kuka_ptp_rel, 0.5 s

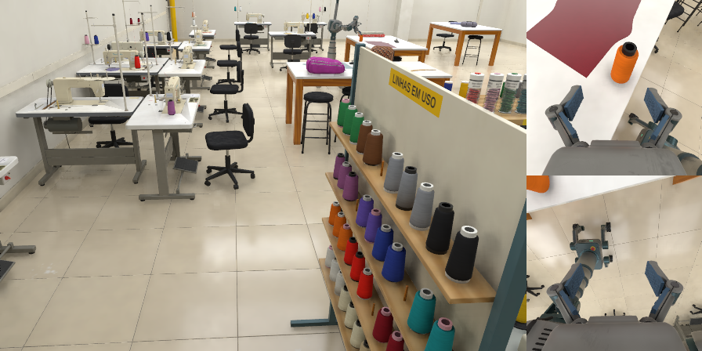R joints 93 61 -58 125 -72 115 -112, 363 -271 309, 0 0 -100, 0 -100 0, 96. L joints 69 48 -65 128 62 -51 26, 477 28 230, 44 -71 -55, -82 -57 8, 96. Torso joints 305. Base. Camera -610 -8252 1119, -7 90 -43, 100 9 1

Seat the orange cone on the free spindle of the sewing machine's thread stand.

R: PTP_REL {A1 -0.08, A2 0.00, A3 -0.03, A4 0.02, A5 -0.08, A6 -0.06, A7 -0.02}
L: PTP_REL {A1 -4.79, A2 1.55, A3 -1.39, A4 0.34, A5 -1.61, A6 11.35, A7 -9.78}
